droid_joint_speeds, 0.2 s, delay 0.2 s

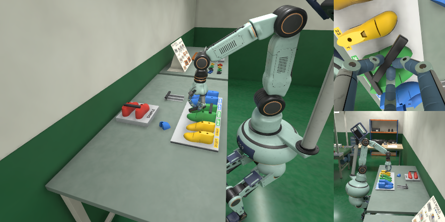R joints 26 -8 122 6 55 54, 298 -140 120, 0 -1 -100, 13 -99 1, 13, tips 0 -18 147, 9 9 144, -9 9 144. Torso joints 120. Base. Camera 695 571 598, -25 -81 -54, -95 30 -1

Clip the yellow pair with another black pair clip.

[-0.66, -0.10, 0.11, -0.12, -0.02, -0.71, 1.00, 0.000, 0.000, 0.000, 0.000, 0.000, 0.000, 0.000, 0.000, 0.000, 0.000, 0.000, 0.000, 0.00]
